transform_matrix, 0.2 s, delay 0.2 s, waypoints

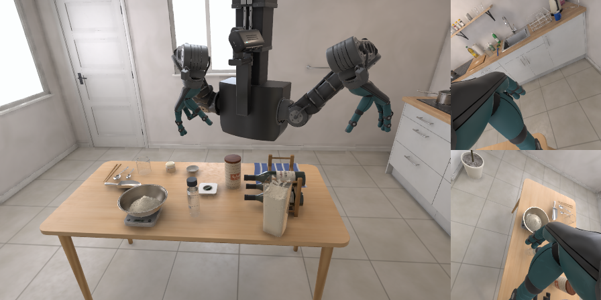R 526 27 578, -7 42 -90, 6 -90 -43, 96, tips 15 -12 123, 24 105 124, 6 106 125, -10 40 66. L 377 529 609, 6 -1 -100, 61 -79 4, 96, tips 15 12 123, 21 -106 124, 4 -106 125, -13 -107 122. Base. Camera 1185 524 889, -78 -45 -44, -49 87 -2
right matrix: 0.996 0.056 -0.068 0.526 0.079 -0.903 0.422 0.027 -0.038 -0.426 -0.904 0.578; gripper: 0.096; thumb: 0.015 -0.012 0.123; index: 0.024 0.105 0.124; middle: 0.006 0.106 0.125; ring: -0.010 0.040 0.066
left matrix: 0.789 0.612 0.062 0.377 0.613 -0.790 -0.008 0.529 0.044 0.044 -0.998 0.609; gripper: 0.096; thumb: 0.015 0.012 0.123; index: 0.021 -0.106 0.124; middle: 0.004 -0.106 0.125; ring: -0.013 -0.107 0.122
base: 0.000 0.000 0.000

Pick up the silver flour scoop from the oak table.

right matrix: 0.962 -0.266 -0.057 0.538 -0.124 -0.616 0.778 0.032 -0.242 -0.742 -0.626 0.552; middle: 0.005 0.106 0.125; ring: -0.010 0.040 0.067
left matrix: 0.789 0.612 0.062 0.377 0.613 -0.790 -0.007 0.529 0.044 0.044 -0.998 0.609
